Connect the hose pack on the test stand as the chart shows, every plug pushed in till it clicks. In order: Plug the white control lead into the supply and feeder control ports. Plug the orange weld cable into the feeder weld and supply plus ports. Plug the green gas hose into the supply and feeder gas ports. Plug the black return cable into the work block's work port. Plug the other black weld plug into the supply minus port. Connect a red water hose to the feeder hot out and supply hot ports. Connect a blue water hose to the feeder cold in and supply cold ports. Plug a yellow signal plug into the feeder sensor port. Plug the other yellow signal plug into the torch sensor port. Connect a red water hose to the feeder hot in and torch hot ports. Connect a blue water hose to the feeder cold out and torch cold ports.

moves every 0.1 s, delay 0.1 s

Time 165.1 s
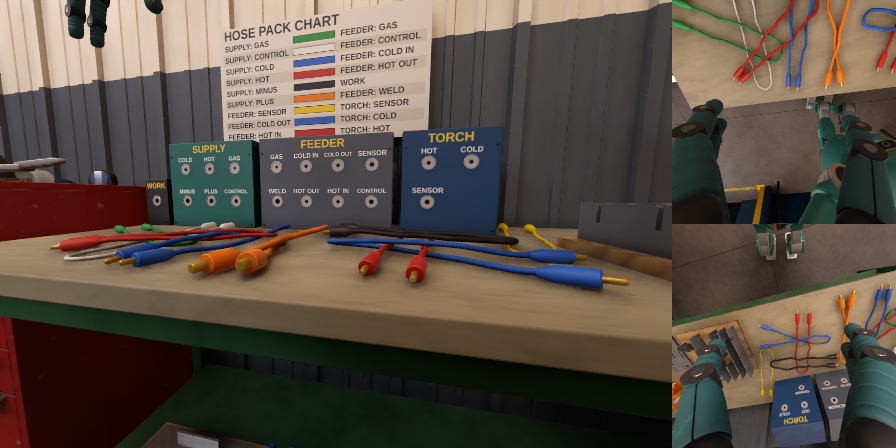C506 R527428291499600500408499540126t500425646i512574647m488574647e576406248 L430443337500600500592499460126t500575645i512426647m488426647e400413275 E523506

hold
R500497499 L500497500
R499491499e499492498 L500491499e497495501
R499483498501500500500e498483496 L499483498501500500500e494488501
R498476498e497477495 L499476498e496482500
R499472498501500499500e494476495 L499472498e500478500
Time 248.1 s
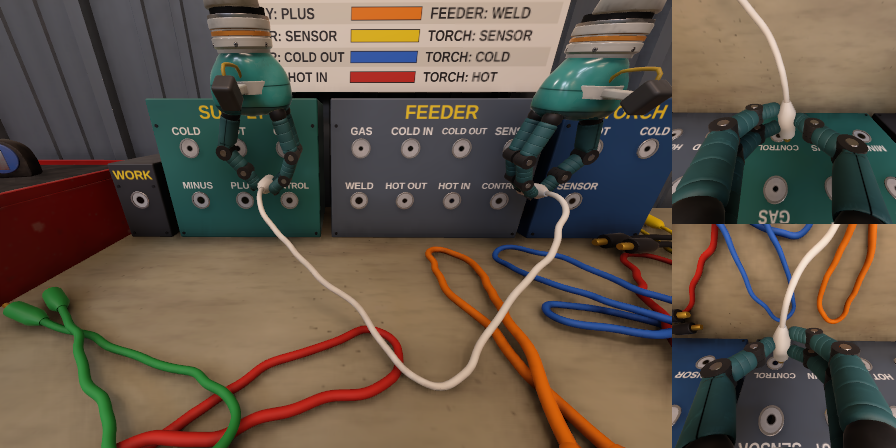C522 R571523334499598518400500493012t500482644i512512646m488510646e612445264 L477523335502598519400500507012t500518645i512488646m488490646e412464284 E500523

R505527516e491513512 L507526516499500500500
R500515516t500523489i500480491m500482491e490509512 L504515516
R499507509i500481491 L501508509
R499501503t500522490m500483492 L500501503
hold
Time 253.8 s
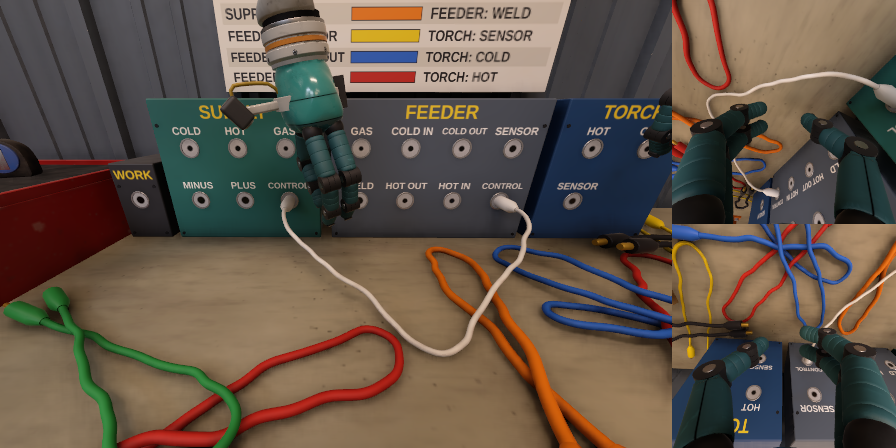C522 R595505312497597524401500486034t500474645i512525646m488525646e631442233 L499525319517598506467500594037t500528645i512473646m488474646e420469287 E500523

R528479458 L526502464499545500500e518502504
R524482465498499500500 L526503464499546501500e522500504
R518487474 L526503464500546501500
R512491482499499499500 L526503463500545500500
R506495491 L526502463500545500500
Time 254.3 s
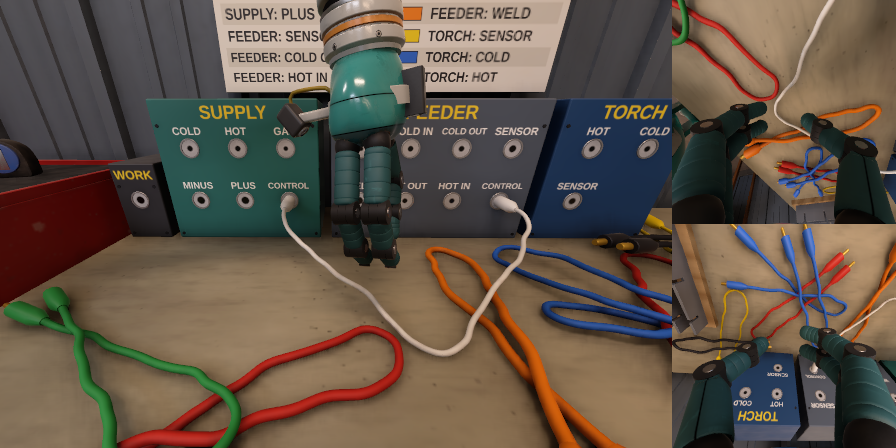C522 R609495291496598521401500484034t500474645i512525646m488525646e636445210 L513527299515598491549500587037t500528645i512473646m488474646e431471289 E500523

R502498498499500500500 L526502463500545500500
L527504463500545501500
R500501500 L527507462500543501500e540501497
L526512463500537500500e537503496
L523517467500529500500
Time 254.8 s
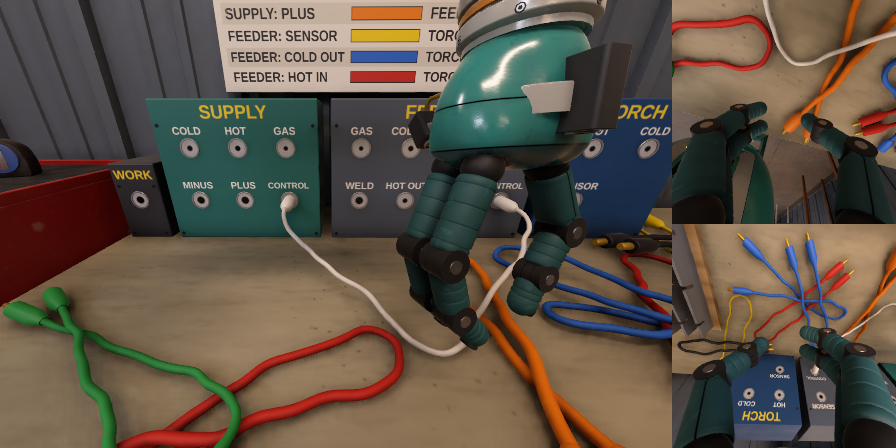C522 R610494289496598520401500483034t500474645i512525646m488525646e636445208 L527529278503598483598500522037t500528645i512473646m488474646e450473288 E500523

L517519475500517500500
L511515485500508499500
L505510493
hold
L500500500500500500500
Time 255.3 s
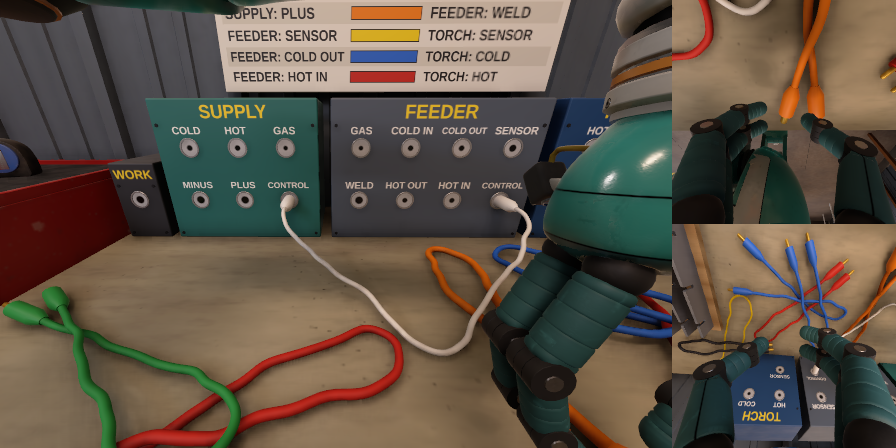C522 R610493289497598520401500483034t500474645i512525646m488525646e636445208 L535537267499598482600500492037t500528645i512473646m488474646e461477286 E500523

hold
L500501500t500497500i500503500m500503500
L500508500500498499500t500494499i500504499m500505499
L500516501500496497500t500498500i500503500m500502500
L500520501500496497500t500493499i500505499m500505499
L500521499t500486495i500511497m500511497
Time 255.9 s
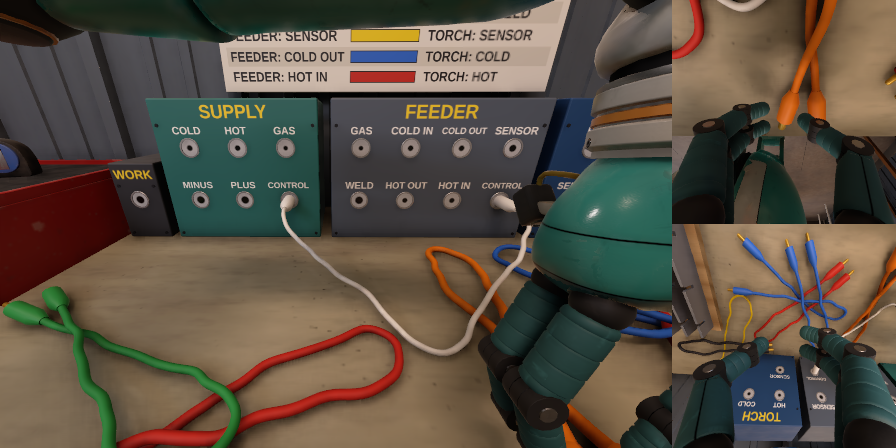C522 R610493289497598520401500483034t500474645i512525646m488525646e636445208 L535541267502598482600497495030t500524645i512477646m488477646e460479286 E500523

L500520497t500501501i500500501m500499501
L501516497t500506502m500496501
L499511499t500511504i500494502
Lt500503501i500504500m500499500
Li500503501m500499500
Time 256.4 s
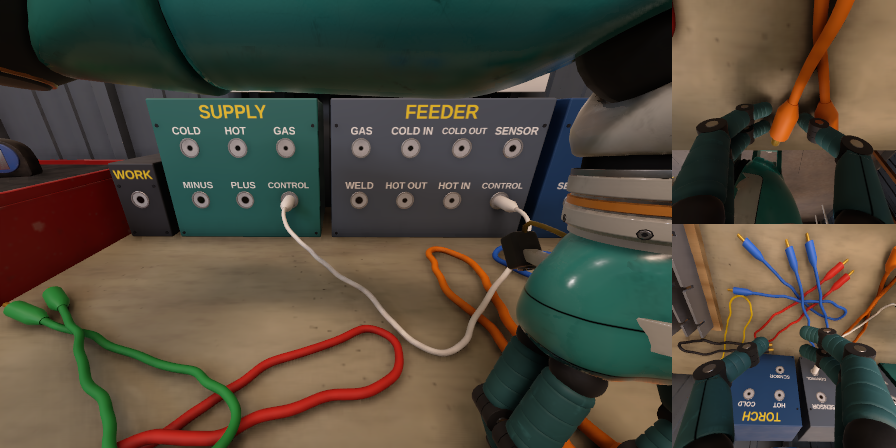C522 R610493289497598520401500483034t500474645i512525646m488525646e636445208 L535549266503598482600497496029t500524645i512479646m488477646e460485285 E500523

L500502500i500503501
Li500503501
Li500504500
hold
Li500504500
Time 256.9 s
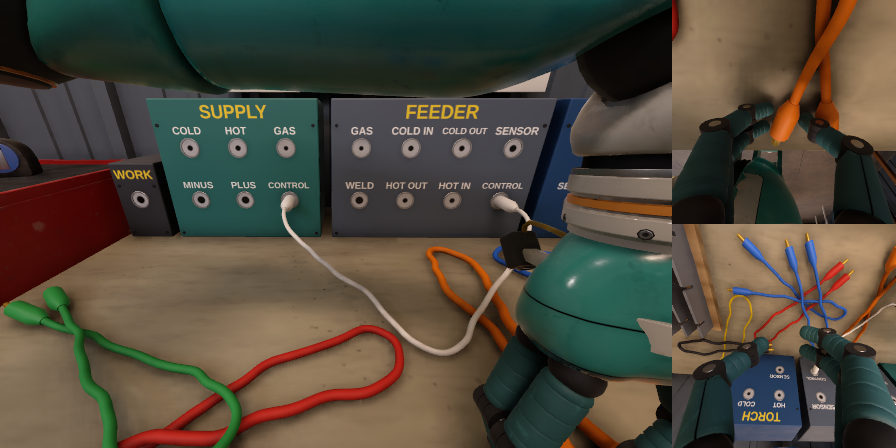C522 R610493289497598520401500483034t500474645i512525646m488525646e636445208 L535548266502598483600497496028t500524645i512481646m488476646e460485285 E500523

Li500504500
hold
Li500504500
Lt500488496i500507498m500509498
Lt500475490i500516494m500519494
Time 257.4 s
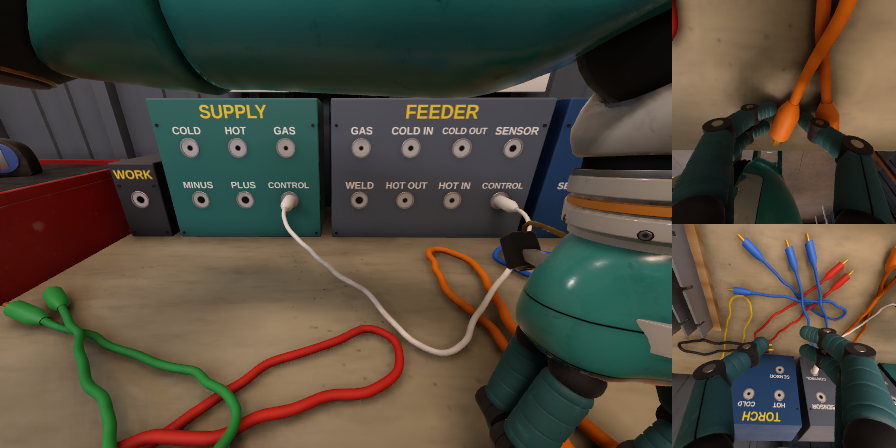C522 R610493289497598520401500483034t500474645i512525646m488525646e636445208 L535549266502598483600497496026t500524645i512485646m488477646e460485285 E500523

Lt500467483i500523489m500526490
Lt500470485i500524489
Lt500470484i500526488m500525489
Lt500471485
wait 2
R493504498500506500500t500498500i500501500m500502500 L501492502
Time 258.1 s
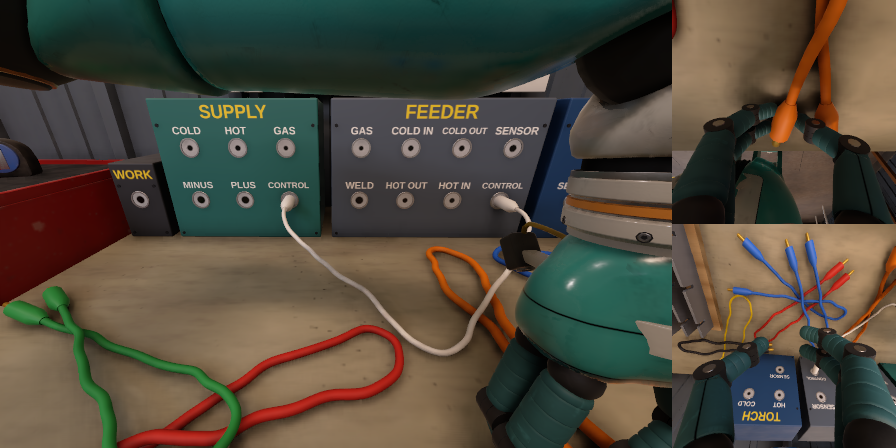C522 R610493289497598520401500483034t500474645i512525646m488525646e636445208 L535549266502598483600497496019t500519644i512485645m488480646e460485285 E500523

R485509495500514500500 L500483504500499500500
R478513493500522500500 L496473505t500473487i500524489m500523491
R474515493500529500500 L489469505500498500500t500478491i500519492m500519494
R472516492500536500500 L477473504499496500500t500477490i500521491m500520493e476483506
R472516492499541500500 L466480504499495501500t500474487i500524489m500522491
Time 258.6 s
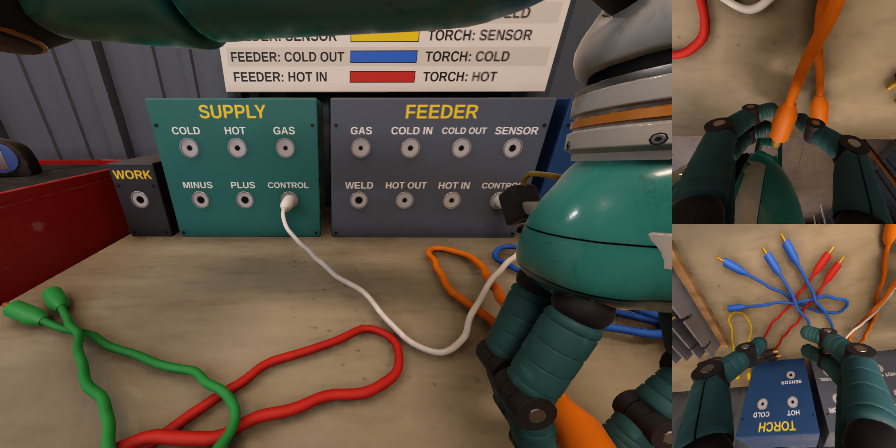C522 R602498286503598520401500514037t500472645i512526646m488527646e636444210 L533539268502598483600497498019t500519644i512485646m488480646e457480287 E500523

R472516492499543500500 L459485503498494501500t500470484i500526487m500523490
R472517492500544500500 L457489504498493501500
R473516492500544500500e490492534 L458490505498493502500
R473515492500544501500e488491535 L461491506498494502500
R474515492500544501500e486492534 L469492505499495501500
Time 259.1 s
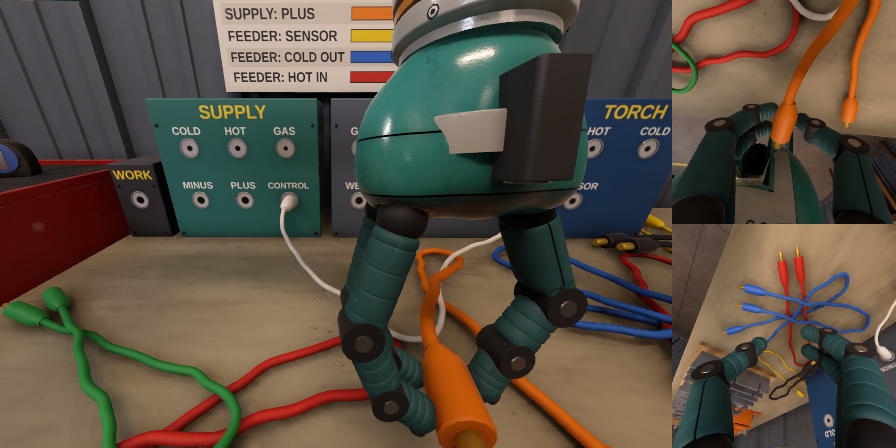C522 R587507282516598512440500580037t500472645i512526646m488527646e633441226 L512531270503598480600499509019t500519644i512486646m488481645e436475289 E500523

R474516492500544501500 L478494504499496501500
R474517493500544500500 L489499502
R474516493500544500500 L497499501500499501500
R474516492501544501500
R474516492501544501500 L500500500
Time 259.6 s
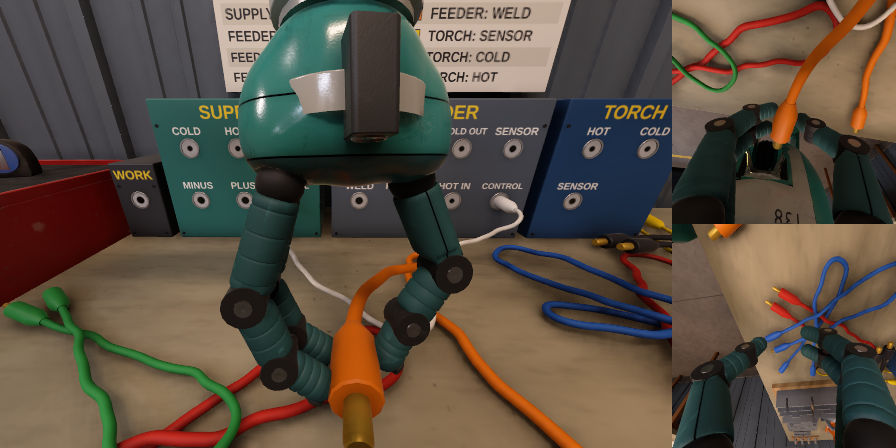C522 R573516278519598496517500599037t500472645i512526646m488527646e624439245 L502528272503598479599500515019t500519644i512486646m488481645e426474287 E500523

R474516492501544501500e484501522
R474516493500544501500
R474516492501543500500
R473517491501542500500
R472520490500537500500
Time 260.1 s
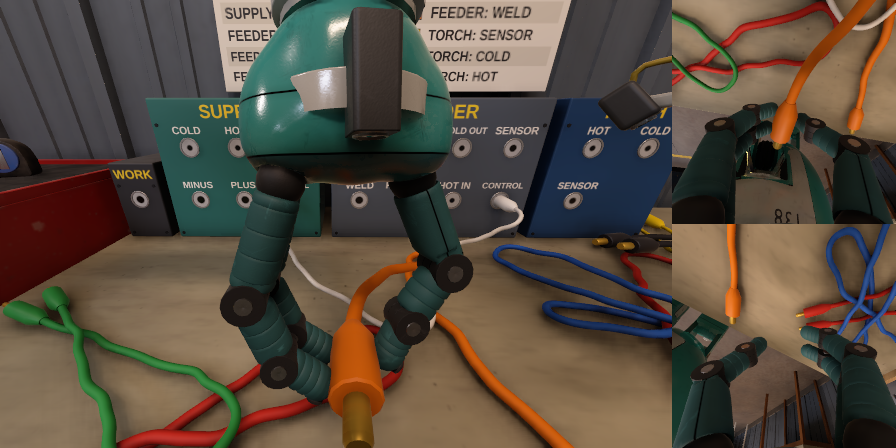C522 R559524273510598485583500556037t500472645i512526646m488527646e617440256 L502528272503598479599501515019t500519644i512486646m488481645e426474288 E500523

R472522491500529501500
R477520493501519501500e485506517
R483514495501510500500
R491507497500504500500 L500499500
hold
